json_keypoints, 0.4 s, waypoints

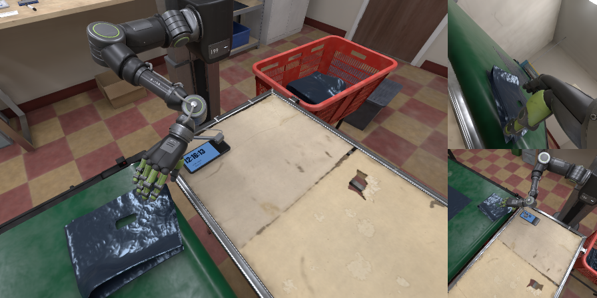R 492 -467 80, 12 -50 -86, 43 -75 50, 83, tips 16 -2 113, 25 98 110, 7 102 115, -11 102 110, -30 98 91. Camera 791 -499 547, -50 38 -78, 61 79 -1
{"arm": {"points": [476.9, -407.2, 183.4, 469.7, -428.2, 54.6, 514.2, -506.0, 106.3], "thumb": [16.3, -1.9, 113.2], "index": [24.7, 97.8, 110.5], "middle": [6.8, 102.4, 114.7], "ring": [-11.5, 102.0, 109.9], "little": [-29.6, 97.8, 90.7]}}

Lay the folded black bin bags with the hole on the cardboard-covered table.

{"arm": {"points": [479.0, -408.1, 176.7, 471.4, -428.9, 47.9, 516.1, -506.7, 99.4], "thumb": [16.4, -2.4, 113.5], "index": [25.7, 99.8, 109.6], "middle": [6.8, 102.3, 114.7], "ring": [-11.4, 101.8, 110.0], "little": [-29.6, 98.0, 90.7]}}
